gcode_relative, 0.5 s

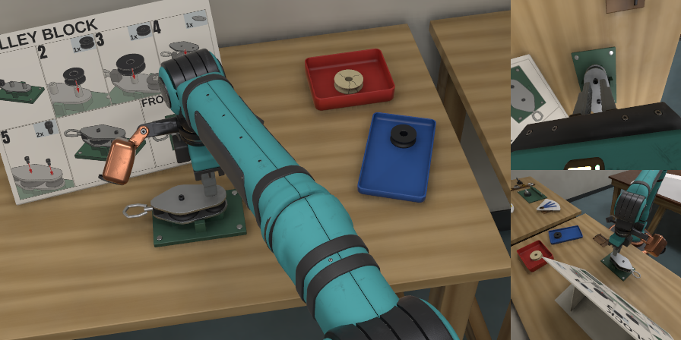R 537 -526 930, 0 0 -100, -51 86 0, 16. Base. Camera 154 231 1877, 25 -63 -74, -95 -30 -6

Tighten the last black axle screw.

G91 G1 X0.2 Y0.5 Z-12.7 A-0.2 B0.2 C58.7 S16.2
